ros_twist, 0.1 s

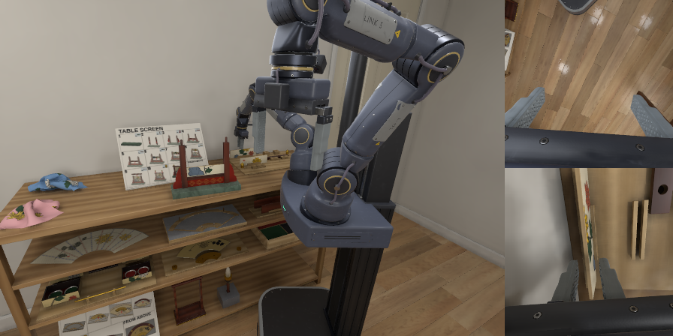R 360 -707 87, 7 -14 -99, -42 90 -16, 26. L 259 458 416, 0 0 -100, -71 71 0, 110. Base. Camera 327 864 544, -3 -93 -36, -100 2 3

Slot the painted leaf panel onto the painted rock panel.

right_twist: {linear: {x: 0.002, y: -0.010, z: -0.065}, angular: {x: 0.00, y: 0.00, z: 0.00}}
right_gripper: {position: 0.026}
left_twist: {linear: {x: 0.000, y: 0.000, z: 0.000}, angular: {x: 0.00, y: 0.00, z: 0.00}}
left_gripper: {position: 0.110}
cmd_vel: {linear: {x: 0.000, y: 0.000}, angular: {z: 0.00}}
